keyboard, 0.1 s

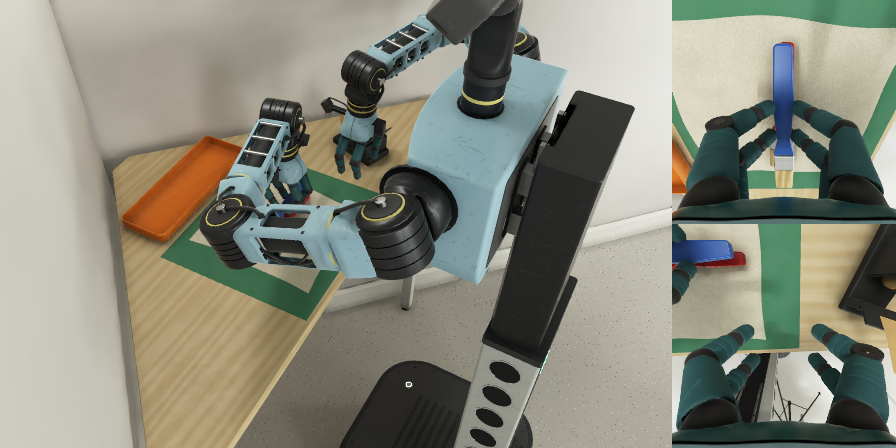R 47 940 1085, -3 100 1, 50 1 87, 59, tips 19 -39 131, 19 36 131, -19 36 131, -19 -36 131. L -104 993 1015, 0 100 -1, 88 0 -47, 14, tips 19 14 130, 19 -16 131, -19 -16 131, -19 15 130. Base. Camera 1884, 0 72 69, 100 0 0

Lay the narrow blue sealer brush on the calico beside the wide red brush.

R> d1 f3 s1 x12 thumb 0 3 0 index 0 -1 0 middle 0 -1 0 ring 0 2 0 L> f5 x14 thumb 0 4 2 index 0 -7 3 middle 0 -7 3 ring 0 7 3
